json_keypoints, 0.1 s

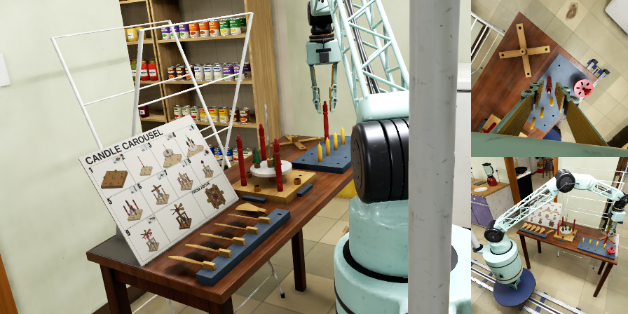R 340 -941 169, 0 0 -100, -96 -29 0, 34. Base. Camera -14 801 579, 37 -87 -31, -93 -36 -11
{"arm": {"points": [340.1, -941.5, 289.2, 365.8, -933.4, 169.2, 314.3, -948.9, 169.2]}, "base": [0.0, 0.0, 0.000]}

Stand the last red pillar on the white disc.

{"arm": {"points": [341.1, -941.3, 289.3, 350.6, -938.1, 169.3, 331.4, -943.9, 169.3]}, "base": [-0.1, 0.0, 0.000]}
